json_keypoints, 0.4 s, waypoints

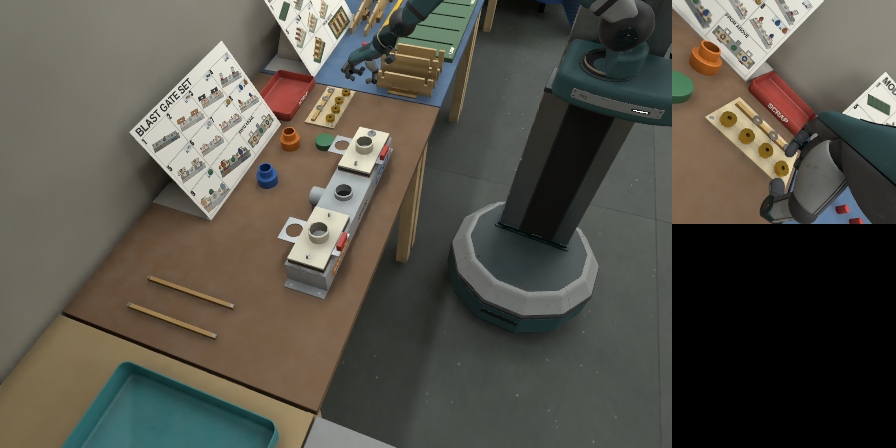R 178 -643 916, 0 -2 -100, 17 -99 2, 20, tips 17 22 107, 17 71 108, 7 43 74. Base. Camera 1316 -50 1801, -53 -34 -78, -49 87 -4
{"arm": {"points": [178.2, -640.4, 1035.6, 174.7, -623.4, 915.2, 181.3, -662.8, 916.1], "thumb": [16.7, 22.4, 106.6], "index": [16.9, 71.3, 107.8], "middle": [6.7, 43.4, 74.1]}, "base": [0.0, 0.0, 0.000]}

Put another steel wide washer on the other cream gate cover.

{"arm": {"points": [154.7, -654.9, 1035.6, 152.2, -638.9, 915.1, 157.0, -678.2, 916.3], "thumb": [16.4, 22.6, 106.7], "index": [16.9, 70.4, 107.7], "middle": [6.7, 43.5, 74.2]}}
